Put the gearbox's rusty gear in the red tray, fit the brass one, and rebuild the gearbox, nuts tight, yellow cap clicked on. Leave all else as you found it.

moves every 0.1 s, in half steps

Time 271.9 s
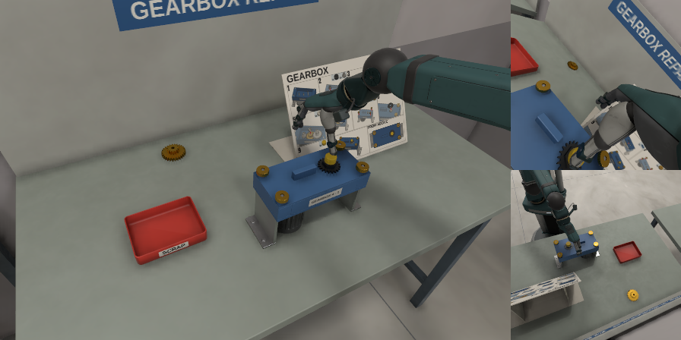C543 R540619401500600500439500579096t515488623i521606624m504606625e615558311

hold
B497500503
B489500511
B477500522
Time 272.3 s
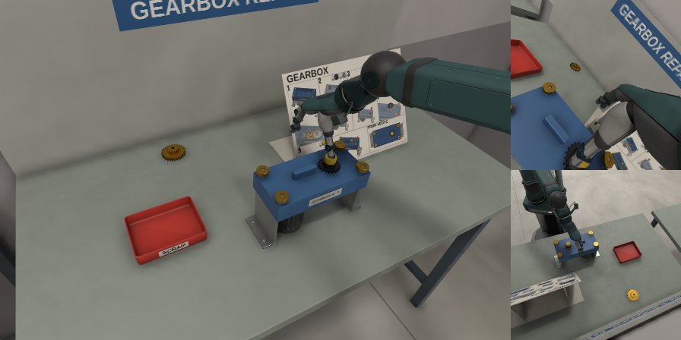C543 R539619398500600500438500579096t515488623i521606624m504606625e614558308

B466499534
R500498496 B457498544
B449498551
R501500498 B441497556
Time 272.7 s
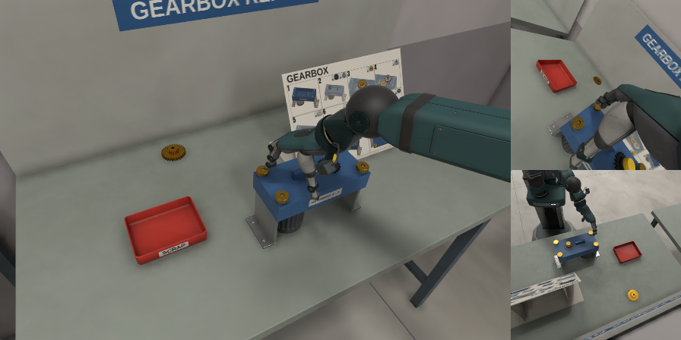C543 R524619367500600500429500570096t515488623i521606624m504606625e611558287

B436496562
B434496565
R500498500 B434496564
B435496563
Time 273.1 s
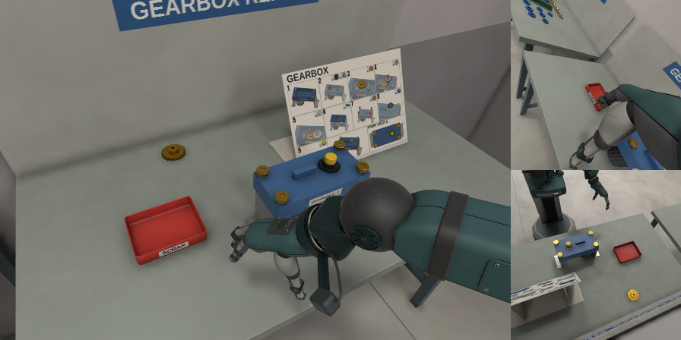C543 R510619308500600500415500553096t515488623i521606624m504606625e611558253

B438496560
B443497555
B451498547
R501502503 B459498539
